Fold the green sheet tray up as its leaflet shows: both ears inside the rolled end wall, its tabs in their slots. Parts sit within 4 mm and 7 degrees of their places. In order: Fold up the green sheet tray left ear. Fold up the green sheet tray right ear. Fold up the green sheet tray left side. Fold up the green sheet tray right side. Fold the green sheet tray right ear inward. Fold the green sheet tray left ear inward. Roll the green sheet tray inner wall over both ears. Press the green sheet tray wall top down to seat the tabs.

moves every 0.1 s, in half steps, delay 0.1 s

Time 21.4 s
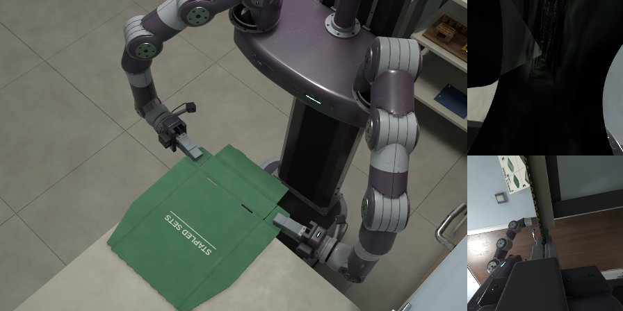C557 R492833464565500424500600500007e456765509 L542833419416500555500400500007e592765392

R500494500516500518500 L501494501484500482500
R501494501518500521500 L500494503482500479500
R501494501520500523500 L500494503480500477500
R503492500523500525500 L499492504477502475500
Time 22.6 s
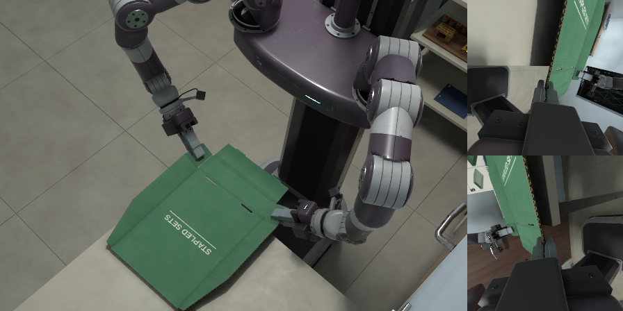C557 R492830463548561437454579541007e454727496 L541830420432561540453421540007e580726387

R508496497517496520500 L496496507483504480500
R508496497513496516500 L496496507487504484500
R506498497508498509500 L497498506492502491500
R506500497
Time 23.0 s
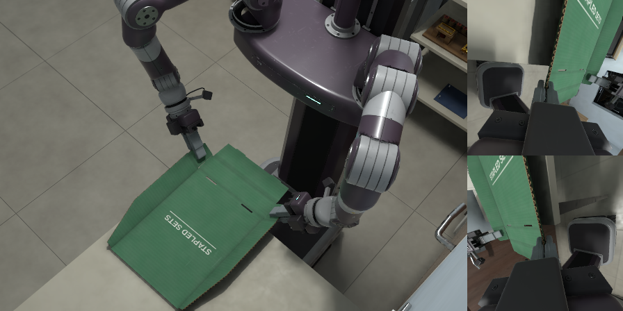C557 R493829463539575446444566550007e459718489 L541829420442575532443434549007e572718391

hold
hold
R504500499500498503500 L496498504494502494500
R503500500503498506500 L494498503487502487500
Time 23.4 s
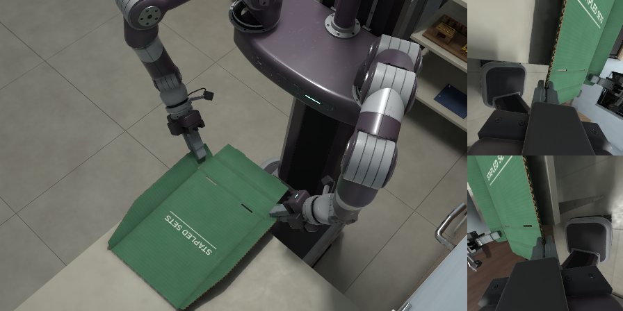C557 R493829463538576447443564551007e460717488 L541829420443576531442436550007e571717391

R501498499506498506500 L493498504483502483500
R501498499506498506500 L494498506482502482500
R504498499504498507500 L494496506482502479500
R507500499506498508500 L494496506480502477500
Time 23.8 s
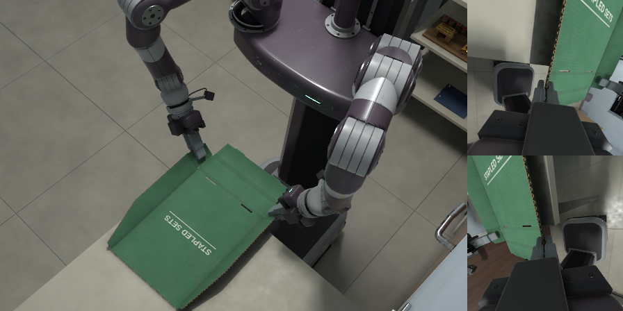C557 R493829463535579450440560554007e463715486 L541829421454586522434450557007e561710399

R506498497506498508500 L493496507479502476500
R506498497506498508500 L493498507477502475500e432474559
R504498499506498508500 L493498507476502473500
R504500496508498509500 L493498504475502474500
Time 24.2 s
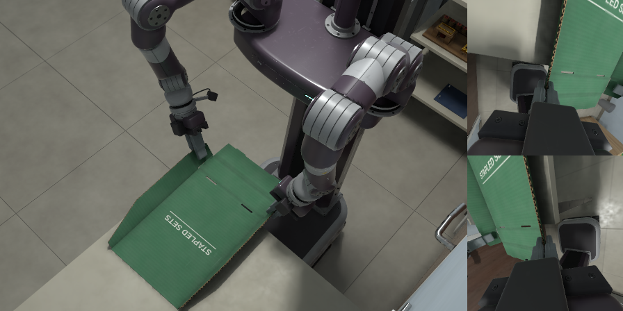C557 R493829463530584454437554556007e466712482 L540828422470595508427472562007e548705410

R504500496508498509500 L493498504475502474500
R506498497507498510500 L493498504476502473500
R506500497506498508500 L493498504476502473500
R504500496507498507500 L493498507477502475500
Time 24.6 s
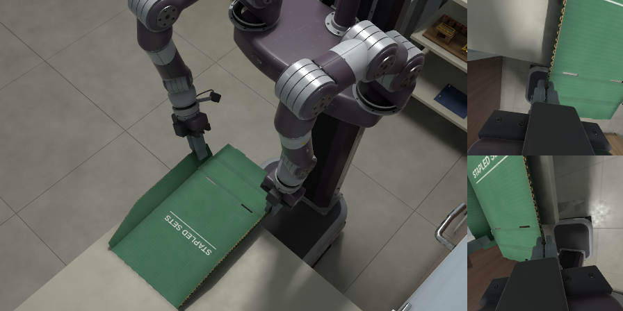C557 R493829462526587459434547559007e469710479 L539828422487599494425494565007e540702421

R504498496507498507500 L493500507477502475500
R503498497507498507500 L492500506479502476500
R504498496506498508500 L493500504479502479500
R506498497507498507500 L493502504480502480500
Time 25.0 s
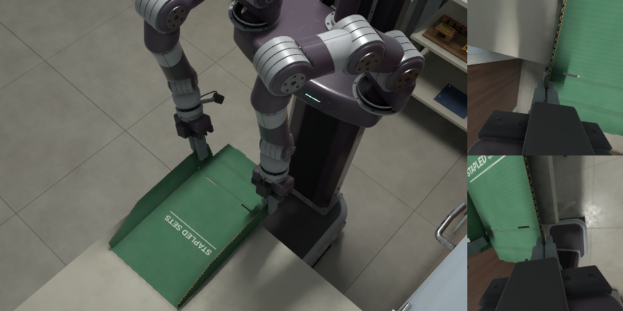C557 R493828462520591464431540561007e475707476 L538828423507597477426520564007e529703436

R506498497506498506500 L496502504482502482500
R506500497504498504500 L497502503484502484500
R506500497503498503500 L499502501490502490500
hold
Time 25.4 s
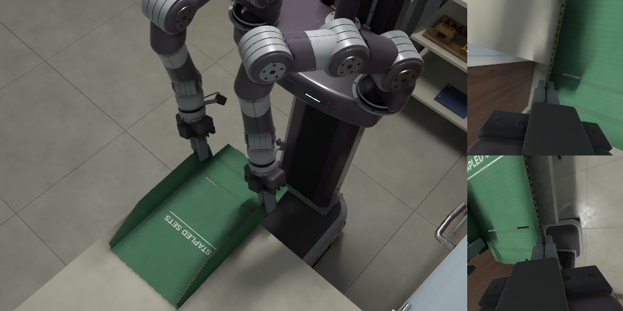C557 R494828462516593467430535562007e477706474 L537828424518592466430537561007e524706444

hold
hold
L500500497503500506527
L500500497508500511500
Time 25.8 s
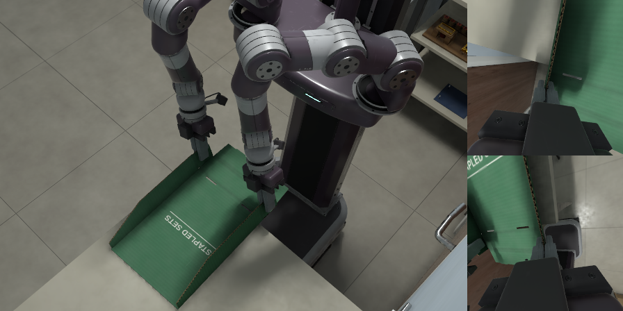C557 R494828462516593467430534562007e478706474 L537828424519592466430537561007e524706443

R503500497 L501500496513502516500
L503498497514502517500
L504498499516500518500
L504498499517500520500
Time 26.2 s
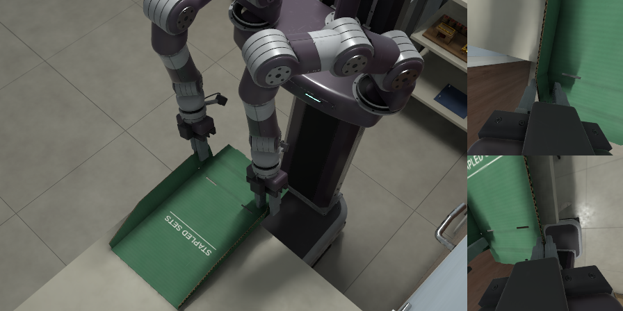C557 R494828462517593467430535562007e477706474 L537828424510596473428526564034e527704438

L506498497517500520500
L506498497516500518500
R503500500501500501500 L504498499514500514500
L501498499511500511500
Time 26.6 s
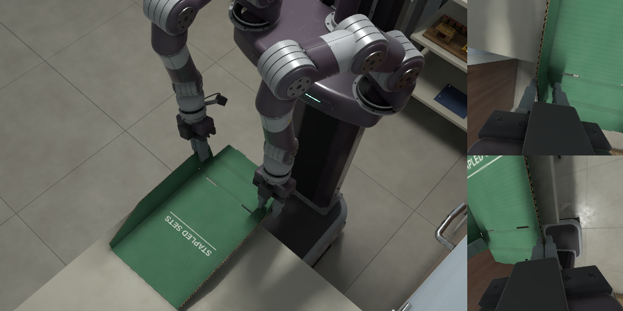C557 R494828461517593467430535562007e477706474 L538828423497599484425508566034e535702429

L500498500507500507500
hold
hold
hold
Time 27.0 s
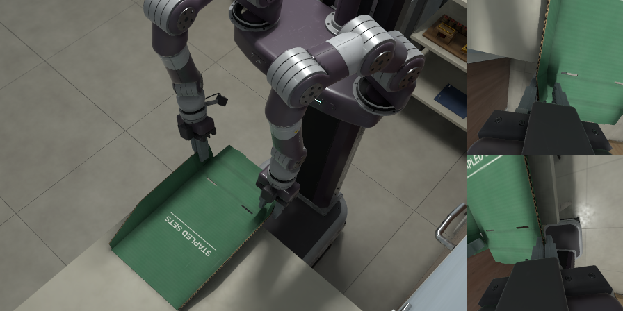C557 R494828461517593467430535562007e477706473 L538828423492599490425501566034e538702426

L503496492
R501498501 L504494482504500499500
L503492475506500497500
L500492472504500496500
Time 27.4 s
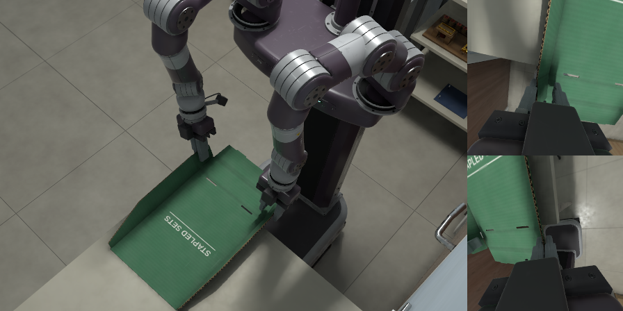C557 R494828461516593466430535562007e478706474 L539827419493599492425500566034e540701422

L493492473504500496500
L487492473506500494500
L483492475506500494500
L482494473506500494500
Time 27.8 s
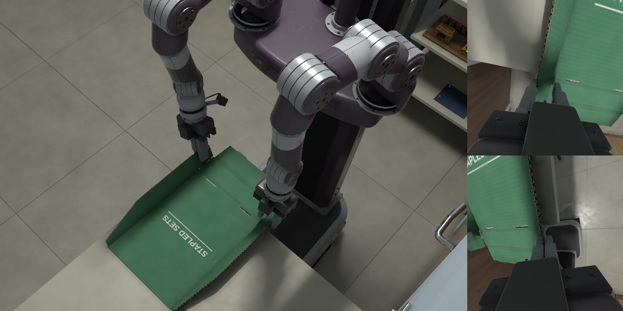C557 R494828461516593466430535562007e478706474 L536826414496600496425500566034e542699419

L484496479
L486496483503500497500
L489496486503502497500
L489498489503500497500
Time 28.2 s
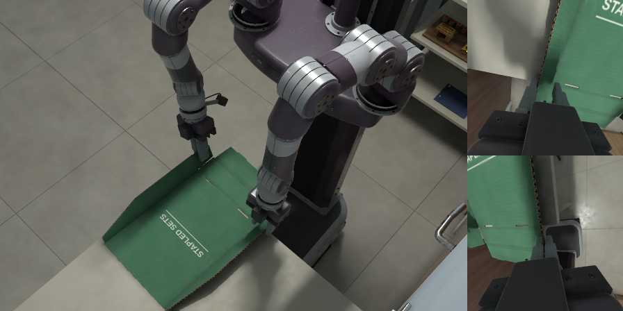C557 R494828461516593466430535562007e478706474 L533825409499600499425500566034e542699417

L489498486503500497500
L492498489
hold
hold
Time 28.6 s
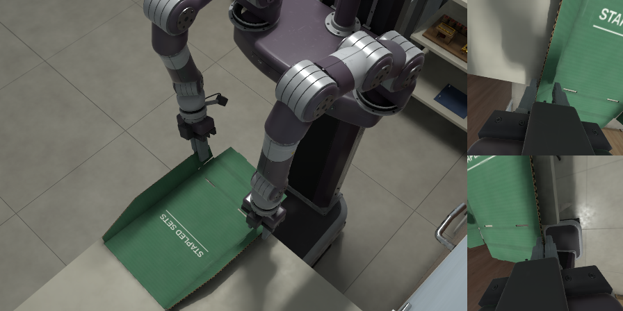C557 R494828461516593466430535562007e478706474 L531825407500600501425500566034e541699416

hold
L496498504500508500500
L491496511500516500500
L489494514
